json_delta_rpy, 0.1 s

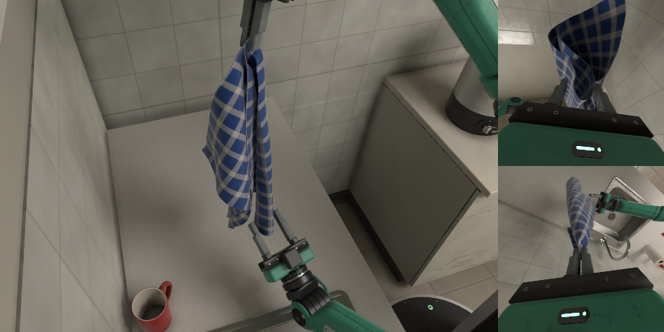R 663 -341 644, 22 14 -97, -61 79 -2, 4. L 644 -282 228, 23 -86 45, 97 26 1, 53. Camera 835 175 973, -21 -63 -75, -95 31 1

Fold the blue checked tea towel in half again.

{"right": {"grip": 0.00}, "left": {"position": {"x": -0.1, "y": -0.5, "z": -0.1}, "grip": 0.43}}
